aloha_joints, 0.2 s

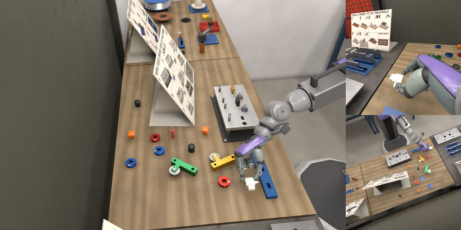R joints -8 76 113 40 -33 4, 749 211 78, 8 65 -75, 99 -12 0, 6, tips 16 30 122, 15 70 123, 7 33 79, -8 29 71, -17 31 63. Torso joints 708. Base. Camera 1060 698 834, -12 -74 -67, -98 20 -5
[-0.142, 1.335, 0.113, 0.705, -0.574, 0.061, 0.07, 0.016, 0.030, 0.122, 0.015, 0.070, 0.123, 0.007, 0.033, 0.079, -0.008, 0.029, 0.071, -0.017, 0.031, 0.063, 0.708, 0.000, 0.000, 0.000]

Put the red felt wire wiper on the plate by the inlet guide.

[-0.137, 1.339, 0.111, 0.711, -0.579, 0.012, 0.00, 0.016, 0.035, 0.120, 0.016, 0.066, 0.122, 0.007, 0.033, 0.079, -0.008, 0.029, 0.071, -0.016, 0.031, 0.064, 0.708, 0.000, 0.000, 0.000]
